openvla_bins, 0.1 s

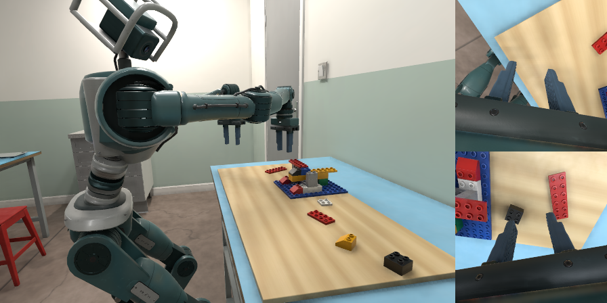R 224 -13 1008, 5 98 20, -52 -15 84, 43. L 20 -42 1087, 4 98 21, 85 7 -52, 42. Base. Camera 325, -5 -98 -21

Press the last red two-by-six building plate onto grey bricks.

128 128 128 128 128 128 99 128 128 128 128 128 128 98 131 139 128
